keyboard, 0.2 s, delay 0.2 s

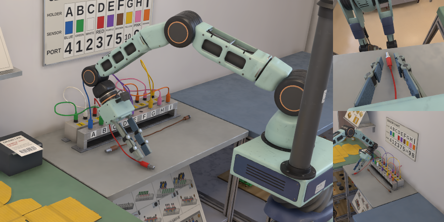R -4 803 1551, 59 71 -39, -55 -1 -84, 34. Base. Camera 855, 4 39 92, 100 -9 0

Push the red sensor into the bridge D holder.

> f9 x10
